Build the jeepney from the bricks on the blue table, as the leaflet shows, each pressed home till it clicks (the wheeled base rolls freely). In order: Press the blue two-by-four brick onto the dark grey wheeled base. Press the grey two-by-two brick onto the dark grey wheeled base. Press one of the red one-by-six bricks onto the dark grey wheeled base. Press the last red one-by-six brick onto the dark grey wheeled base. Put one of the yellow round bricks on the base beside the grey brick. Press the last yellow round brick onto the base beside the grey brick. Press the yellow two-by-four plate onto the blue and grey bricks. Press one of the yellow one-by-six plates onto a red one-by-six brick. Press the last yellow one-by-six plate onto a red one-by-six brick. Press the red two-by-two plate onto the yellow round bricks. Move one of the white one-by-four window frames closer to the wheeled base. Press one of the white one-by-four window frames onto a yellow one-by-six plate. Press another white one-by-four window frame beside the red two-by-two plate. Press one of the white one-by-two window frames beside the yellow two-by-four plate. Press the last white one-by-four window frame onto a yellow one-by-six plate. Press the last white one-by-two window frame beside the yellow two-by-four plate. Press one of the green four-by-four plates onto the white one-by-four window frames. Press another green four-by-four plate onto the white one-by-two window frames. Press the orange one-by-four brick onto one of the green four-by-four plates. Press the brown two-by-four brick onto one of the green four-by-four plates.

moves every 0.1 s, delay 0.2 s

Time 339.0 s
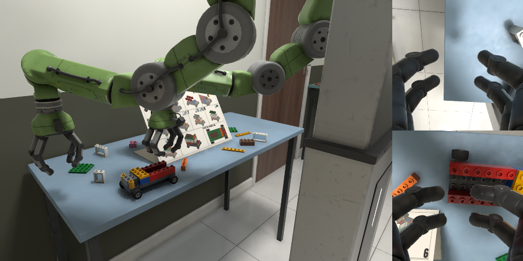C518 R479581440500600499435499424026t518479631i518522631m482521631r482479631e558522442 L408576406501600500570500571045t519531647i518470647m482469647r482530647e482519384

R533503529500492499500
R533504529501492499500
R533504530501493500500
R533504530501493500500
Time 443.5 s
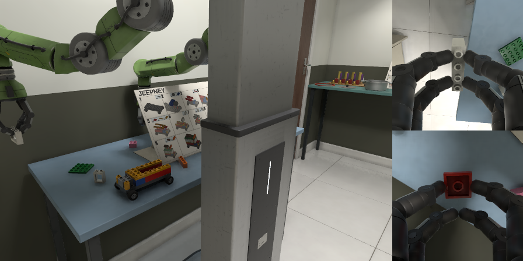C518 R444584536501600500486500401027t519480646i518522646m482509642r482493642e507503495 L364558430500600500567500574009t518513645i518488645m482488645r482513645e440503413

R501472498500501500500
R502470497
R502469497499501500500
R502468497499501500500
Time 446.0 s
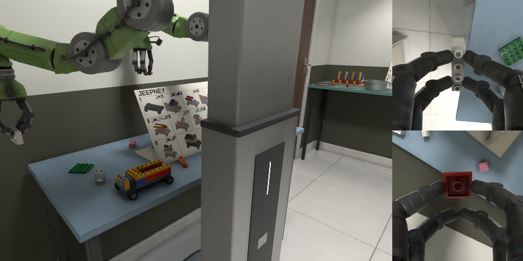C518 R444524531500600500479500402027t519480646i518522646m482509642r482493642e509482492 L364558430500600500567500574009t518513645i518488645m482488645r482513645e440503412

B456499500
B446499501
B441499501
B441498501
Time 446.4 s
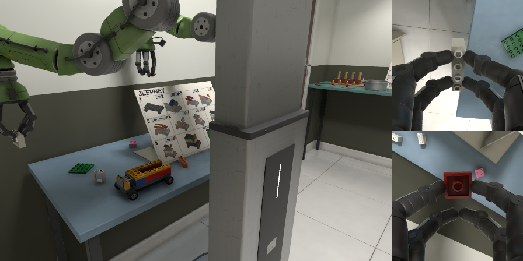C518 R453525522501600499479499402027t519480646i518522646m482509642r482493642e521482480 L373559421500600500567500574009t518513645i518488645m482488645r482513645e452503400

B445498500
B454499500
B468500500
R498502504 B483500500
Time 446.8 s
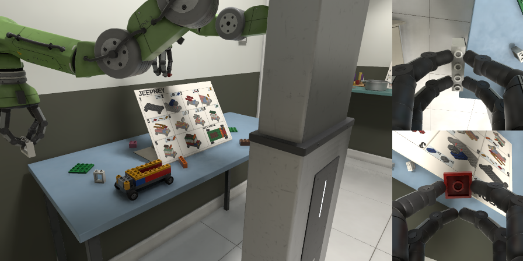C518 R472523503500600500479500402027t519480646i518522646m482509642r482493642e536482464 L392558402500600500567500574009t518513645i518488645m482488645r482513645e468503384

hold
hold
hold
hold
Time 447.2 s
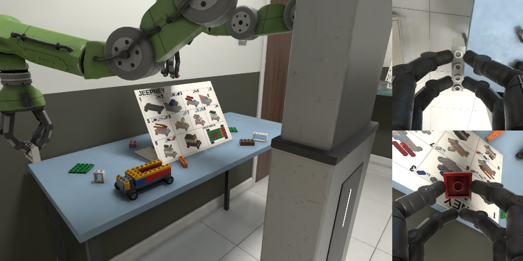C518 R476524499500600500479500402027t519480646i518522646m482509642r482493642e539482461 L396558397500600500567500574009t518513645i518488645m482488645r482513645e471503381

hold
hold
hold
hold
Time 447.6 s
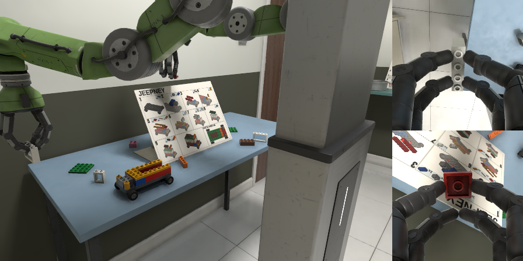C518 R475524500500600500479500402027t519480646i518522646m482509642r482493642e539482461 L395558398500600500567500574009t518513645i518488645m482488645r482513645e471503381

hold
hold
R502500499499502501500 L503502501
R503500497499504503500 L506505501500499500500
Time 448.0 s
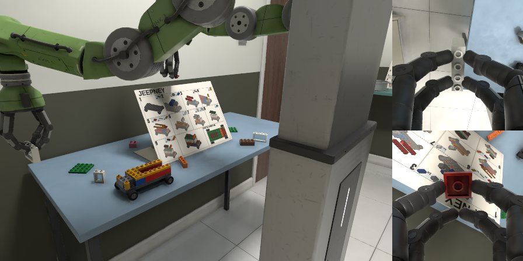C518 R475524500501600500479500402027t519480646i518522646m482509642r482493642e539482461 L395559398500600500567500574009t518513645i518488645m482488645r482513645e471503381

R504501495498507505500 L510511501500498500500
R504502494496511506500 L512515503500498500500
R504503493495513507500 L514520505500498501500
R504505493494514508500 L515522506500497501500
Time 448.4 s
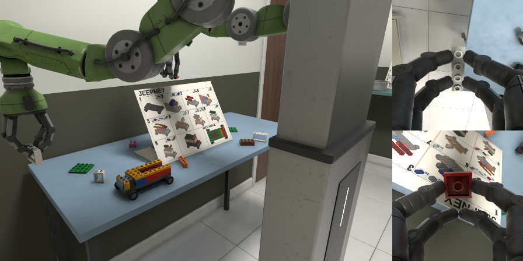C518 R476524498496600497472496404027t519480646i518522646m482509642r482493642e542483460 L398562399500600500566500575009t518513645i518488645m482488645r482513645e473505381

R504505493493515508500 L515523505500497500500
R504505492492515507500 L515523504500497500500
R503505491492514507500 L516523505501497500500
R503505492492514507500 L516523505501497501500
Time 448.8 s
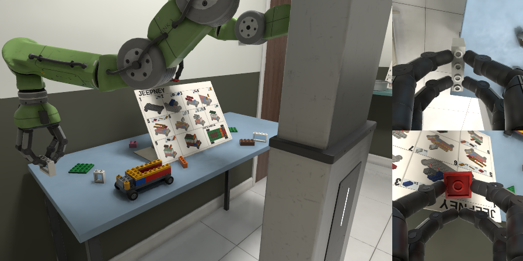C518 R476526495483598491453484413027t519480646i518522646m482509642r482493642e549486458 L403572401500600500563500578009t518513645i518488645m482488645r482513645e479509380

R504504493491514507500 L515523505500497501500
R504505492491514507500 L515523505500497500500
R503505492491514506500 L513522505500497500500
R503505492490514506500 L511519504
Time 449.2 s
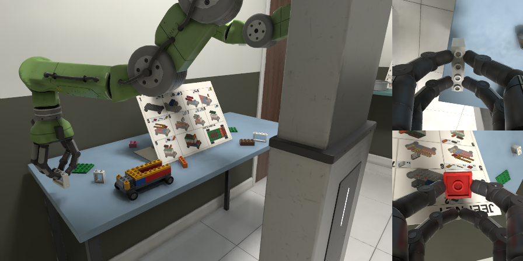C518 R477529492471594483439468427027t519480646i518522646m482509642r482493642e555488455 L410582403500600500559500581009t518513645i518488645m482488645r482513645e483512380

R503505492489513506500 L508515502500499501500
R503506491489513506500 L505512501501499501500
R503506492489513506500 L502509500
R503506492488513505500 L501506499
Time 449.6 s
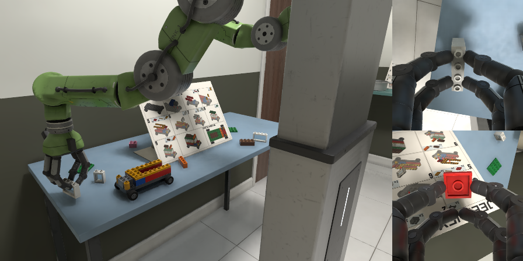C518 R477531488459588477430453446027t519480646i518522646m482509642r482493642e561491451 L413590405500600500557501582009t518513645i518488645m482488645r482513645e485513379

R502506492488512505500 L501504499500500500500
R502507491488512505500 L501505499
R503507492487512505500 L501505500
R503506492487511504500 L501503500
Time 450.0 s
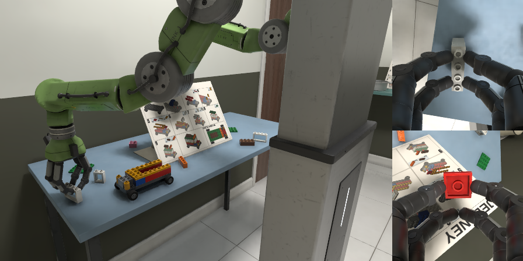C518 R478533485448580471426441469027t519480646i518522646m482509642r482493642e565493448 L414593404500600500556500583009t518513645i518488645m482488645r482513645e485514379

R502506492487511504500 L501502500
R501507492486511504500
R501507492486510504500
R501507492485510504500 Lt500486494i500521490m500523489r500477488
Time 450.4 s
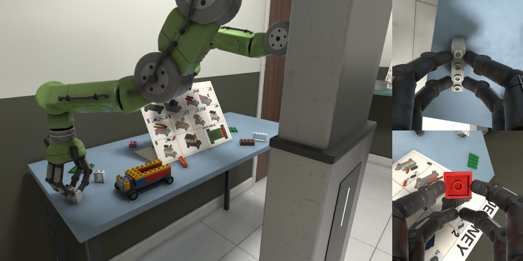C518 R478536481438571467426433494027t519480646i518522646m482509642r482493642e569494445 L414594405499600500556500583009t518513645i518487645m482488645r482513645e485514379

R500507492485510503500 Lt500495498i500508497m500508497r500492497
R500507492485509503500 Lt500501500i500499500m500499500r500501500
R500508492485508503500 Lt500501500i500499500r500501500
R500508492484508503500 L501503499t500502500i500499500m500499500r500501500
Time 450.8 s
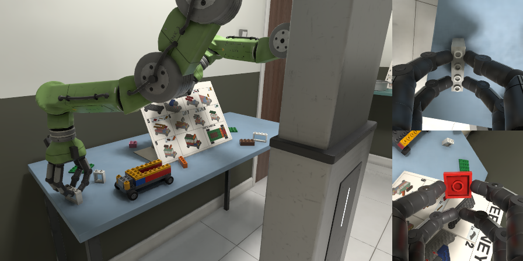C518 R478539478429560462431431520027t519480646i518522646m482509642r482493642e571495442 L414594405499600500556500583010t518513645i518487645m482487645r482513645e485514379

R500507492484508503500 Lt500502500i500498500m500499500r500502500
R500508492484507503500 Lt500506500i500494500m500494500r500506500
R500508492484507503500 L501499500t500511501i500489501m500487501r500512501
R500508492484507502500 Lm500489501r500510501
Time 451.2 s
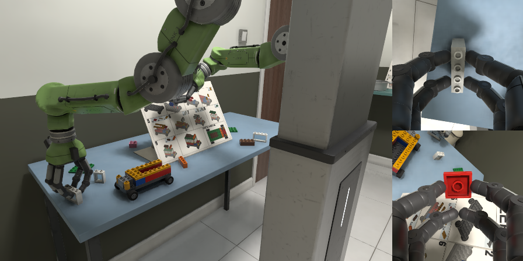C518 R477542475423548458437435543027t519480646i518522646m482509642r482493642e572497441 L414595404500600500556500583015t518516645i518484645m482485646r482516645e485514380

R500508492483506502500 L501497500i500493501r500507501
R499508492483505503500 L501496499
R499508492483505503500 L500494499
R499509492483504502500 L500492500
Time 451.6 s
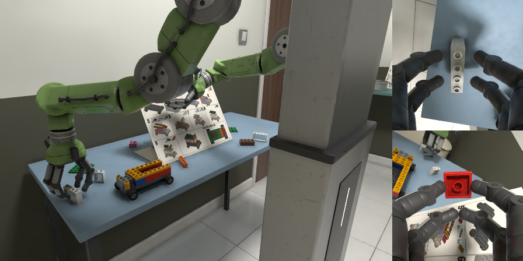C518 R476545471417534456444446563027t519480646i518522646m482509642r482493642e572499441 L414594405500600500557500582036t518526646i518474646m482474646r482526646e485514379

R499509492483504502500 L500490500
R499509492483503502500 L501490500
R499509492482503502500 L501490500
R499508492482502502500 L501491500
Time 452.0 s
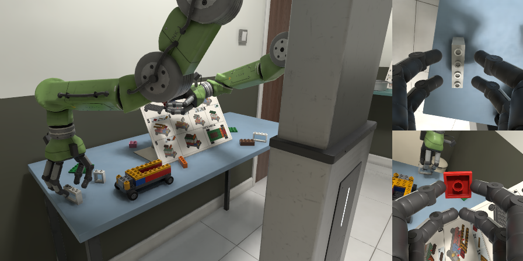C518 R475549468413520454450463578027t519480646i518522646m482509642r482493642e571502442 L413591405499600500556500583037t518527646i518474646m482473646r482526646e485513379

R499509492483502501500 L501494499
R499509492483501501500 L501496499
R499508492484501501500
R499507493486500502500
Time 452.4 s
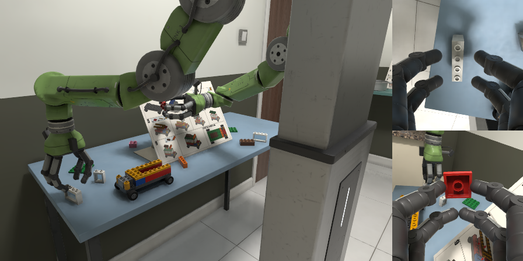C518 R474552465412506453453483587027t519480646i518522646m482509642r482493642e568505445 L414588404499600500557500582037t518527646i518474646m482473646r482526646e486513379

R500505494489500501500 L501499500
R500503496493500501500
R501502498497500500500
hold
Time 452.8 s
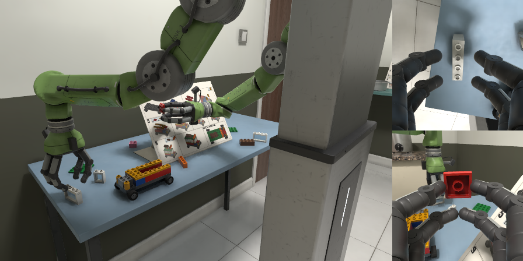C518 R473555462412495453453499588027t519480646i518522646m482509642r482493642e566507448 L414588405500600500557500583037t518527646i518474646m482473646r482526646e486513379

hold
hold
L502494500500499500500
L504487500500497500500
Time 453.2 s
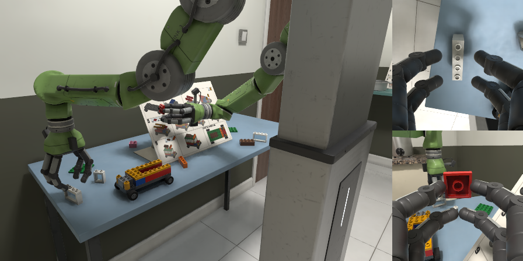C518 R473555462412495453453500588027t519480646i518522646m482509642r482493642e566507448 L414588405500600500557500583037t518527646i518474646m482473646r482526646e486513379

L506477499500495500500
L508468498500494500500
L509461499500493500500
L510458500500492499500
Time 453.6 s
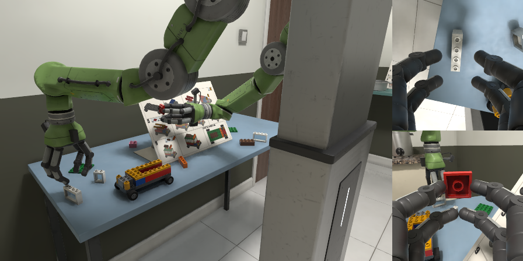C518 R473555462412495453453500588027t519480646i518522646m482509642r482493642e566507448 L416579404499600500551500586037t518527646i518474646m482473646r482527646e489512378

L510459500500492499500
L509463499500492499500
L507473499499494499500
L505482499499496499500
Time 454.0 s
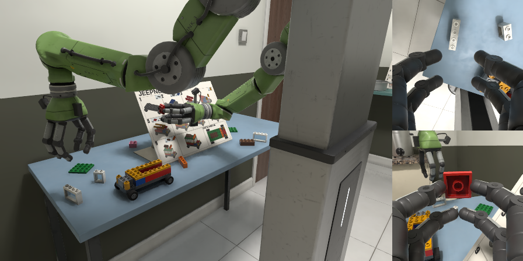C518 R473555462412495453453500588027t519480646i518522646m482509642r482493642e566507448 L419562404499600501541500591037t518527646i518474646m482473646r482527646e492508377

L503492500
L501497500500500500500
hold
hold
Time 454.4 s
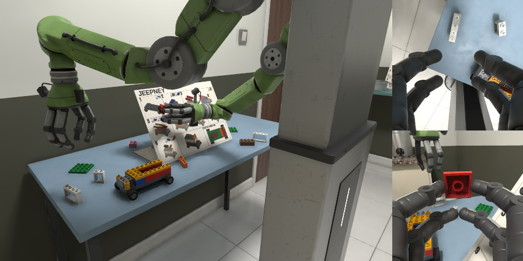C518 R473555462412495453453500588027t519480646i518522646m482509642r482493642e566507448 L421557404500600500538500593037t518527646i518474646m482473646r482527646e492507377

hold
L501500498500499500500
L501501497499498500500
L501502496497497501500
L502504494495496501500
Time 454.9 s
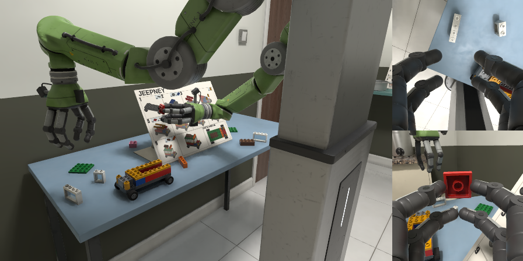C518 R473555462412495453453500588027t519480646i518522646m482509642r482493642e566507448 L421558404500600499537501593037t518527646i518474646m482473646r482527646e492507377

L502506491494494501500
L502507489493492502500
L502508487491490504500
L503509485489489505500
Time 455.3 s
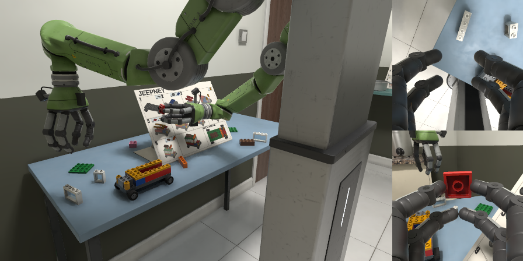C518 R473555462412495453453500588027t519480646i518522646m482509642r482493642e566507448 L421560400498600491529509595037t518527646i518474646m482473646r482527646e493507377

L502509483488489506500
L502508481487488507500
L501507479486487509500
L501506478485486511500
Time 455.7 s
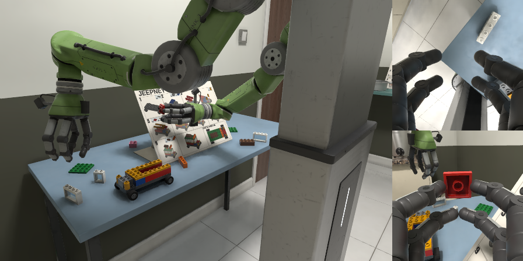C518 R473555462412495453453500588027t519480646i518522646m482509642r482493642e566507448 L421564393493596474511527596037t518527646i518474646m482473646r482527646e495509376

L500503477484486514500
L499501477483486517500e507501497
L498498477483487519500
L497495479483489522500
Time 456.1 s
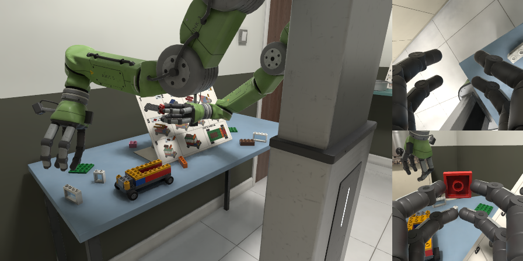C518 R473555462412495453453500588027t519480646i518522646m482509642r482493642e566507448 L420565383483585450484547587037t518527646i518474646m482473646r482527646e498510375

L496492481484491525500
L494487484485493529500
Re500501500 L492483487486496532500e508501493
L491480492487500534500
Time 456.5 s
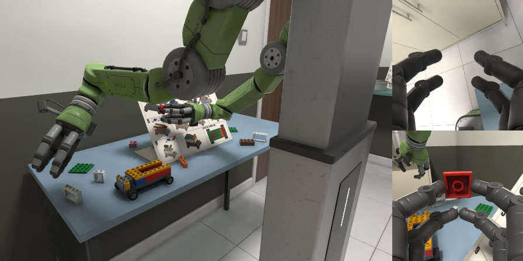C518 R473555462412495453453500588027t519480646i518522646m482509642r482493642e566507448 L417561374465562430454554570037t518527646i518474646m482473646r482527646e501512373

L489476499489505535500
L485474508492511536500
L477473519493520533500
L469478528494525523500
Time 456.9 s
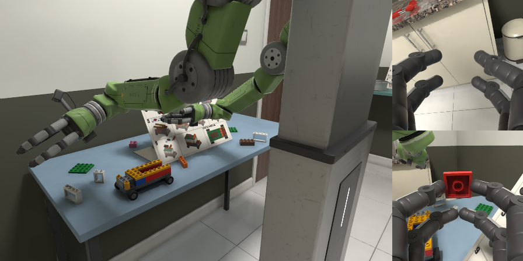C518 R474555462412495453453500588027t519480646i518522646m482509642r482493642e566507448 L410549375434521428435532569037t518527646i518474646m482473646r482527646e504513370

L465487532494526511500
L465495532495526502500
L468502532495526497500
L472506534496525495500
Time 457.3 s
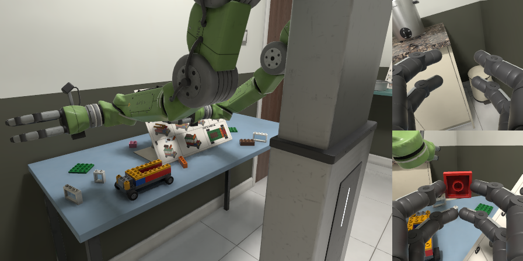C518 R474555462412495453453500588027t519480646i518522646m482509642r482493642e566507448 L396544387412505452456529585037t518527646i518473646m482473646r482527646e505514369

L476510536498526494500
L481514537499526493500
L487517538500526492500
L493519539501527490500
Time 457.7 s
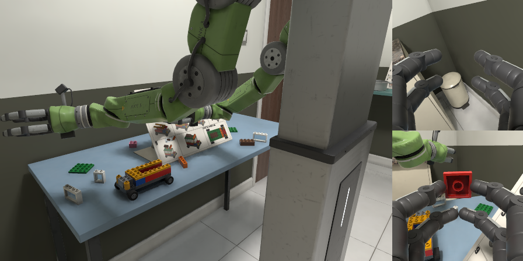C518 R473555462412495453453500588027t519480646i518522646m482509642r482493642e566507448 L385548404402511486490535593037t518527646i518473646m482473646r482527646e505514370

L499520537502527489500
L505522536502526488500
L510523536501526487500
L513523539499528488500
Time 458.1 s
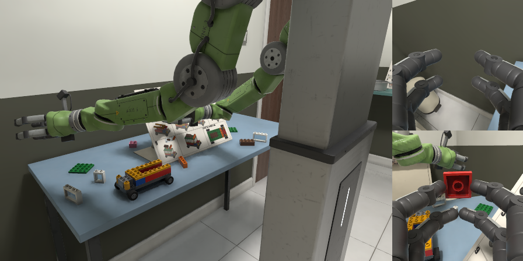C518 R473555462412495453453500588027t519480646i518522646m482509642r482493642e566507448 L384558421406526522530532590037t518527646i518473646m482473646r482527646e505513371

L516521541496530491500e483482510
L518519542494532495500e483495509
L522519544493536497500
L523511540495536501500e480504509
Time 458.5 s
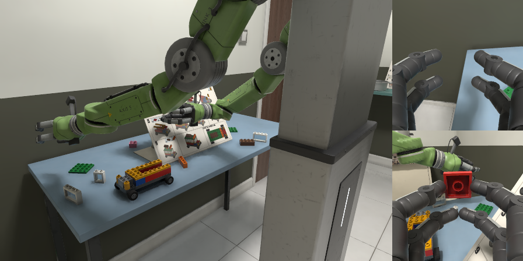C518 R474555462412495453453500588027t519480646i518522646m482509642r482493642e566507448 L391567439425538555566531569037t518527646i518473646m482473646r482527646e499508374

L523501535498534505500
L524495530500534508500e478501508
L525490525502533510500
L525486519504531512500
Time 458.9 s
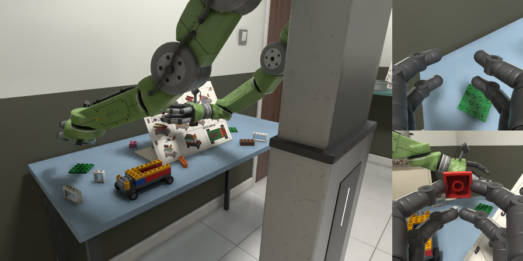C518 R473555462412495453453500588027t519480646i518522646m482509642r482493642e566507448 L402570456458538582588538528037t518527646i518473646m482473646r482527646e492509377

L524483514506530514500e478500506
L523481509508528516500
L522480505509527517500
L521480501509525518500
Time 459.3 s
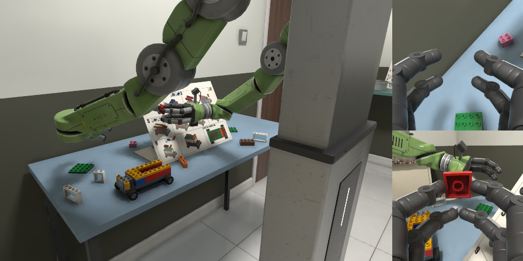C518 R473555462412495453453500588027t519480646i518522646m482509642r482493642e566507448 L414564463490527596584554494037t518527646i518473646m482473646r482527646e484510380

L519480497510523518500
L518481493511522519500
L516482490512520519500
Re500501500 L514484489512518518500e479494503
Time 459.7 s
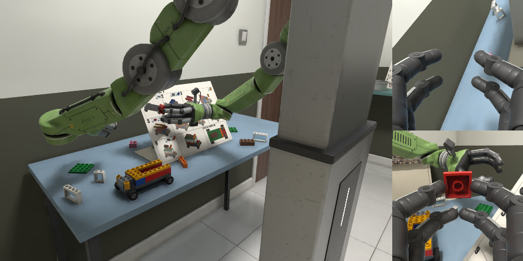C518 R473555462412495453453500588027t519480646i518522646m482509642r482493642e566507448 L423557462517515597562575477037t518527646i518473646m482473646r482527646e477510381

L513486488512517518500
L511488487511515518500
L509490486511513517500
L508492486510512516500
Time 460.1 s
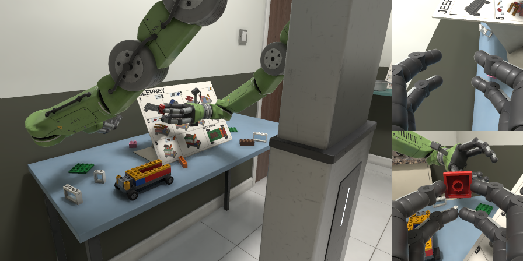C518 R473555462412495453453500588027t519480646i518522646m482509642r482493642e566507448 L430551457537508593536591478037t518527646i518473646m482473646r482527646e471508382

L507493487510511515500
L506495488509510513500
L505496488508509512500
L504497489506507510500
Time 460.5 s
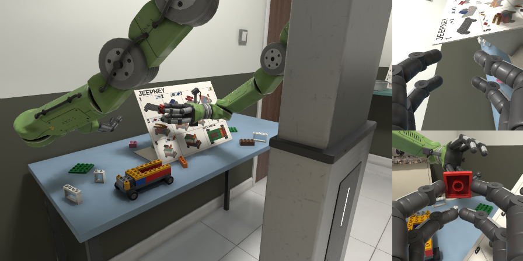C518 R473555462412495453453500588027t519480646i518522646m482509642r482493642e566507448 L433549451550505586513598487037t518527646i518473646m482473646r482527646e466507382

L504498491505506509500
L504498493505505508500
L503499494504504506500
L502499495503503504500
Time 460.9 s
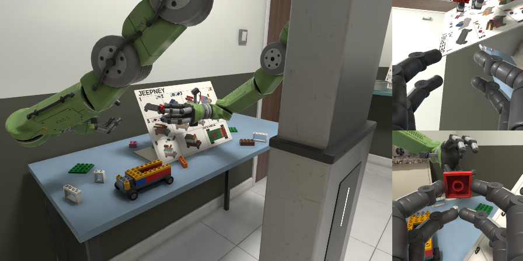C518 R473555462412495453453500588027t519480646i518522646m482509642r482493642e566507448 L435549447557505582499600495037t518527646i518473646m482473646r482527646e464506382

L501499497502502503500
hold
L502499499500501501500
hold
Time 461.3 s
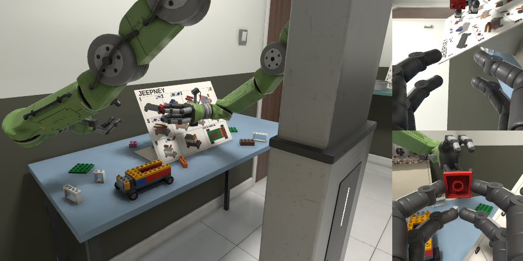C518 R473555462412495453453500588027t519480646i518522646m482509642r482493642e566507448 L435549446559505581495600498037t518527646i518473646m482473646r482527646e462506382

hold
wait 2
R498499498 L502500501
R496499497 L504500502
R492499495 L507499503
